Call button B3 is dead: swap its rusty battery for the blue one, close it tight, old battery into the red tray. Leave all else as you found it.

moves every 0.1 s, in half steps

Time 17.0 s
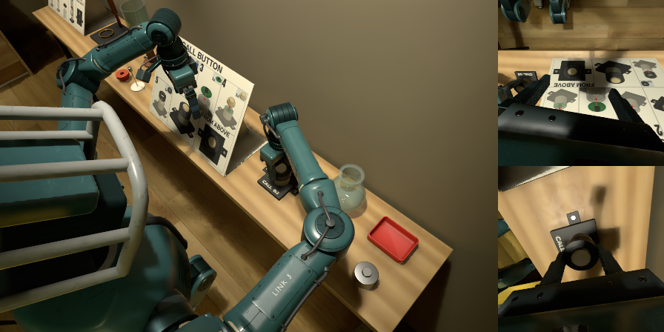C554 R504694382500600500568500573058e520639309 L444650410500600500450500587110e377629416

R497500501500390500500
R498500499500388500500
R498500499502388501500
R498500499502388501500
R498500499502388501500
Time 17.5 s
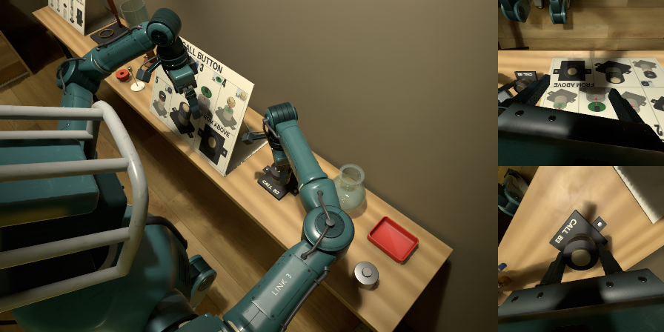C554 R504694382500600500476500597058e520639309 L444650410500600500450500587110e377629416

R498500499502388501500
R500500500500388500500
R500500500500388500500
R500500500499388502500
R500500500499404502500
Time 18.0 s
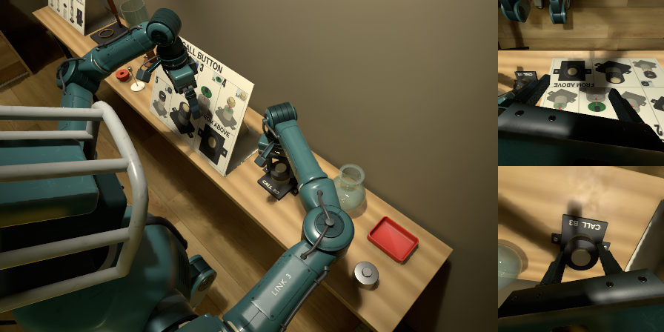C554 R505694382500600500405500531058e520638309 L444650410500600500450500587110e377629416

R500500500499436502500
R500500500499466502514
R500500500499486502509
hold
hold
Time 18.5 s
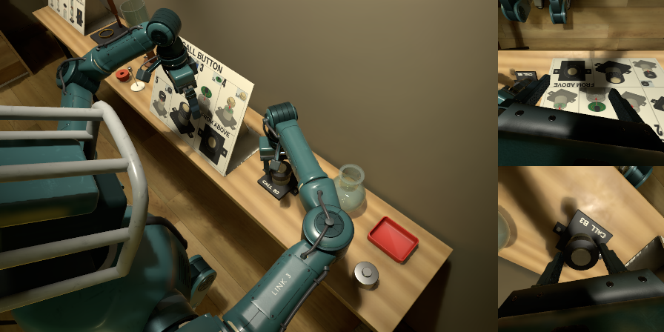C554 R505694382499600499400499499067e520638309 L444650410500600500450500587110e377629416

R498500499500524500500
R498500499500568500500
R500500500500600500500
R500500500500612500500
R500500500500614500500
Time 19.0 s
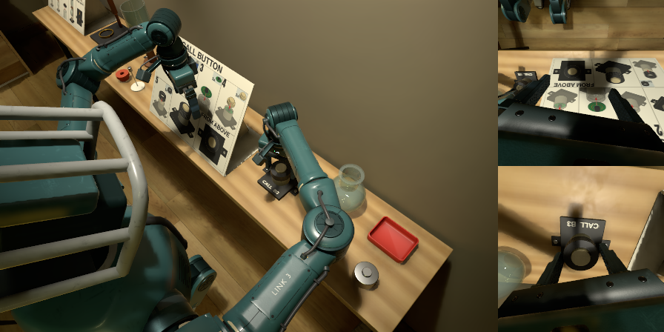C554 R505694382499600500418499557067e520638309 L444650410500600500450500587110e377629416

R500500500500616500500
R501500498500614500500
R501500498500614500500
R500500500500614500500
R500500500500612500500
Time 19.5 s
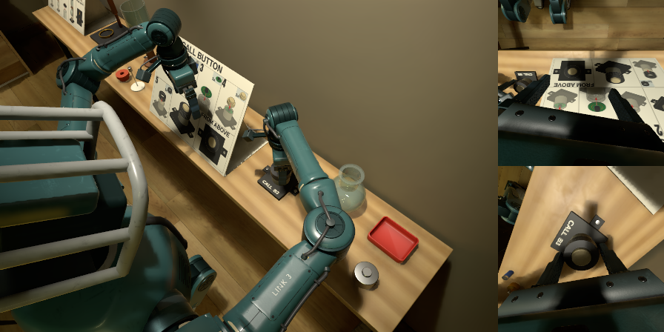C554 R504694381500600501508500600067e520638309 L444650410500600500450500587110e377629416

R500500500500614500500
R500500500500614500500
R500500500500614500500e500508500
R500500500500612500500
R500502500500614500500
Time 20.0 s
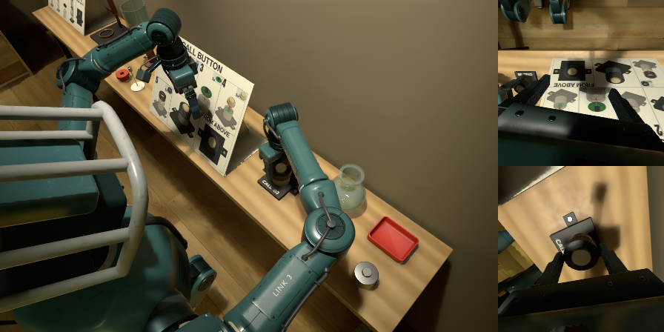C554 R504694382500600501589500545067e520640309 L444650410500600500450500587110e377629416

R500502500500614500500
R499500502498614499500
R499500502498614499500
R497500501500612500500
R499500497500612500500
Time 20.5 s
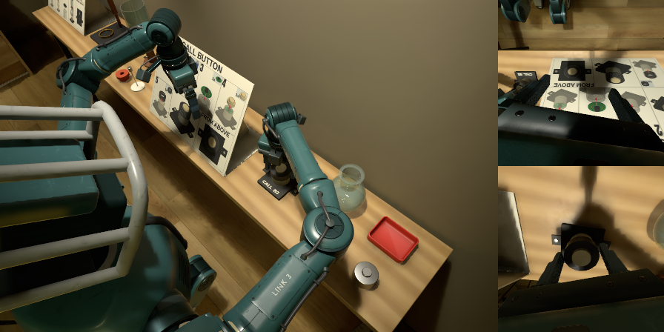C554 R504694383501600500585499447067e520640309 L444650410500600500450500587110e377629416

R501500498500614500500
R500500500500614500500
R500500500500614500500
R502500501500612500500
R502500501500614500500
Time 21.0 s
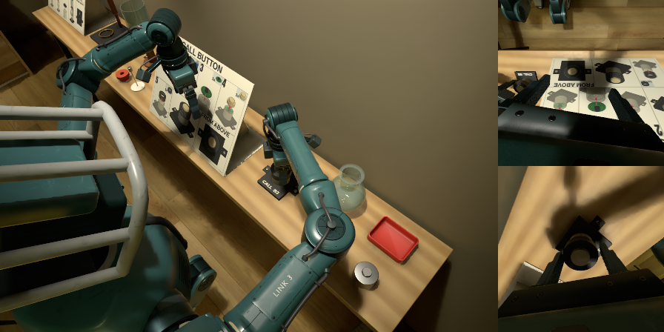C554 R504694383500600499498499400067e520640309 L444650410500600500450500587110e377629416

R499500502500614500500
R498500499500612500500
R500500500500612500500
R500500500500588500500
R500500500500546500500
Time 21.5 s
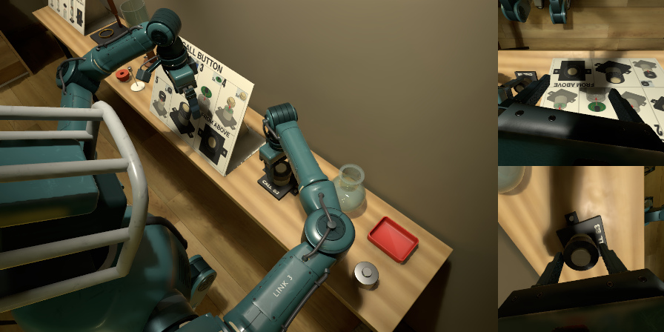C554 R505694382500600500417500444067e520640309 L444650410500600500450500587110e377629416

hold
hold
R500500500499500502500
hold
hold
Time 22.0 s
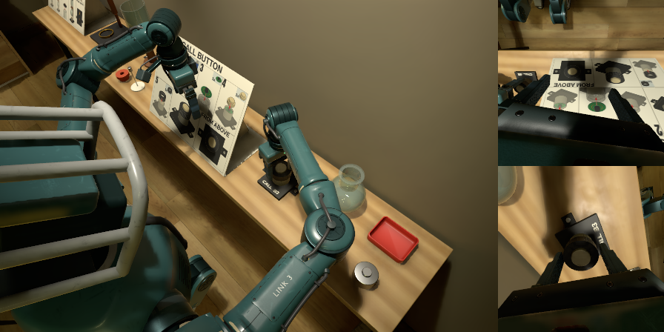C554 R505694382499600499414499450067e520640309 L444650410500600500450500587110e377629416

R500500500500500500481
hold
hold
hold
R500500500500476500500
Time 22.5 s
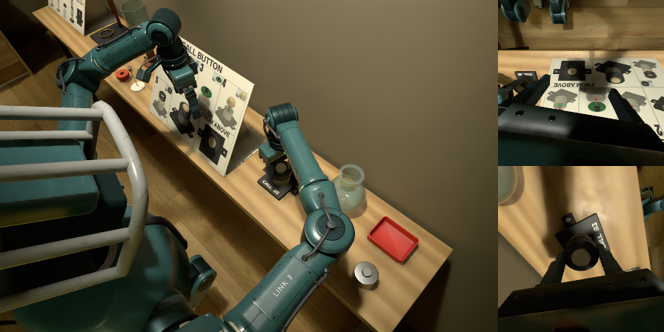C554 R505694382499600499414499450058e520640309 L444650410500600500450500587110e377629416

R498500499500432500500
R498500499500400500500
R498500499500390500500
R500500500500390500500
R500500500500390500500
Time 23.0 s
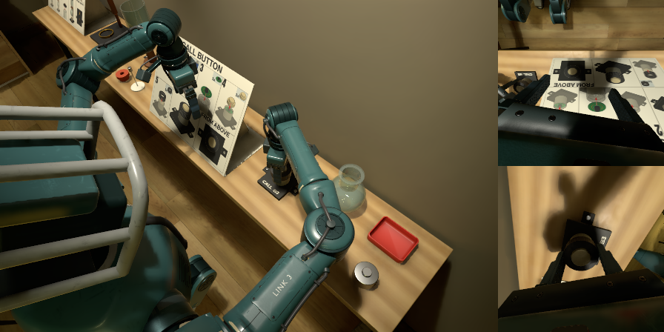C554 R505694383500600499477499403058e520640309 L444650410500600500450500587110e377629416

R500500500500390500500
R500500500500388500500
R500500500500388500500
R500498500502388501500
R500498500502388501500
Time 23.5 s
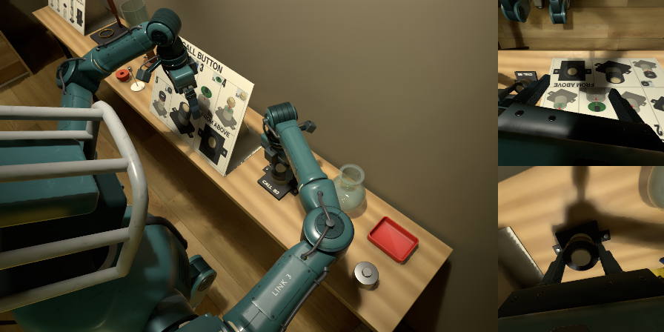C554 R504694383501600499570499429058e520639309 L444650410500600500450500587110e377629416

R498498499500390500500
R498498499500390500500
R498500499502388501500
R500500500500388500500
R500500500499388502500
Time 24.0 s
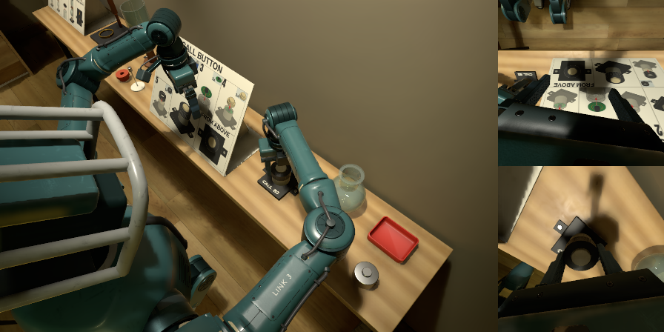C554 R504694382501600500598499521058e520639309 L444650410500600500450500587110e377629416

R500500500499388502500
R500498500500390500500
R500500500499388502500
R500500500499388502500
R500500500500388500500
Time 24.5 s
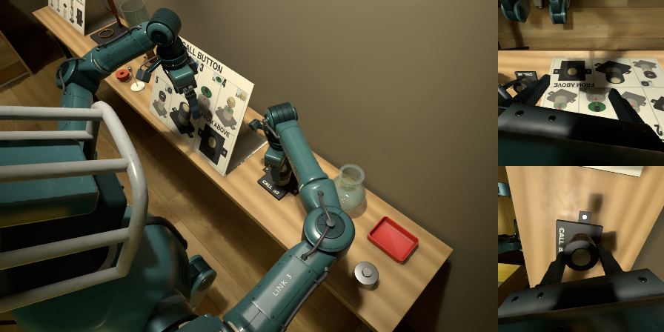C554 R504694382500600501535499594058e520639309 L444650410500600500450500587110e377629416

R498500499500388500500
R498500499500388500500
R498500499498388499500
R500500500498388499500
R500500500500390500500
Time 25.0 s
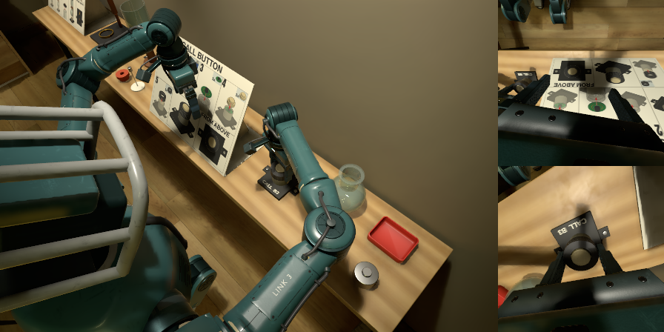C554 R504694382499600501440499580058e520638309 L444650410500600500450500587110e377629416

R500500500500388500500
R500500500498388499500
R499500502500406500500
R500500500500436500500
R500500500500464500515
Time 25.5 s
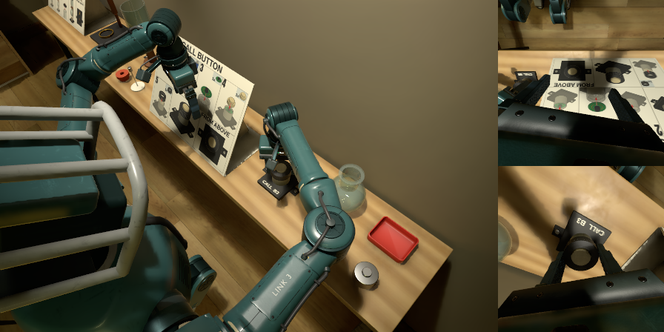C554 R505694382499600500400499506058e520638309 L444650410500600500450500587110e377629416

R500500500500484500509
hold
hold
hold
hold
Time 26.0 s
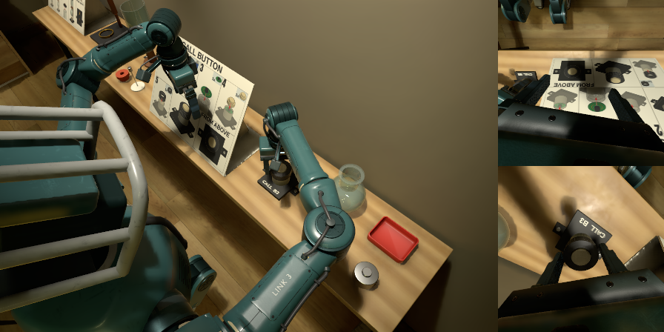C554 R505694382499600500400499499067e520638309 L444650410500600500450500587110e377629416

R500500500500526500500
R500500500500568500500
R500500500500600500500
R500500500498612499500
R500500500500614500500
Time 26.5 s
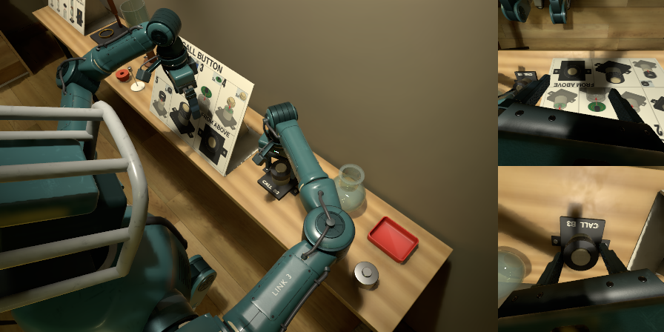C554 R505694382499600500418499557067e520638309 L444650410500600500450500587110e377629416

R500500500500614500500
R501500498500614500500
R500500500500614500500
R500500500500614500500
R500500500500614500500
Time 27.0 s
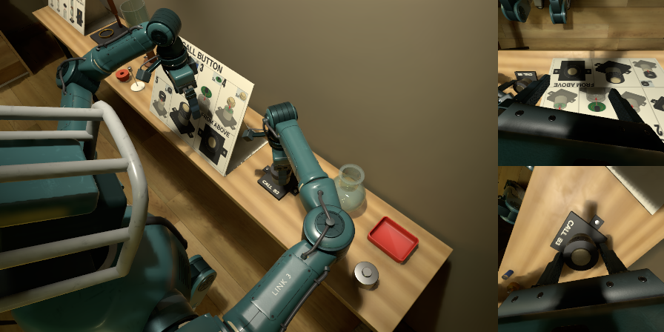C554 R504694382500600501507499600067e520638309 L444650410500600500450500587110e377629416

R500500500500614500500
R500500500500614500500e500508500 Le500498500
R500500500500612500500
R500502500500614500500
R500502500500614500500
